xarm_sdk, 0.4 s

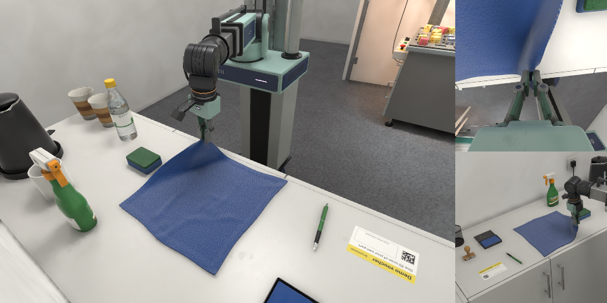R 568 190 939, 0 -8 -100, -4 -100 8, 6. Camera 1024 623 1375, -62 -48 -62, -58 81 -5
arm.set_servo_cartesian([568.5, 189.7, 939.1, 175.2, 0.0, -2.3])
arm.set_gripper_position(57)

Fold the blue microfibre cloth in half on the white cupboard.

arm.set_servo_cartesian([584.8, 282.2, 996.9, 167.8, -0.2, -1.7])
